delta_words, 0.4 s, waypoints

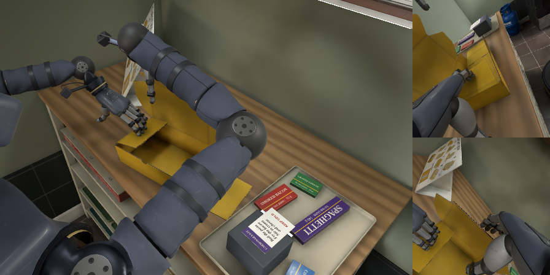R -111 491 762, 2 100 3, 41 -4 91, 80, tips 15 -1 124, 21 94 126, 4 94 125, -12 94 121, -28 95 107. L -266 689 820, 5 100 -2, -90 6 44, 96, tips 16 37 106, 21 -130 107, 5 -130 108, -12 -131 104, -31 -125 83. Base. Camera 1653, 2 66 75, 100 -3 0

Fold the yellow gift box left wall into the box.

R down 1 tipaway 0 close 1i501499500m500500500r500500500l500500500 L right 2 down 1 tipleft 1t499497502i500503503m499503503r500502502l501502502 B500500500
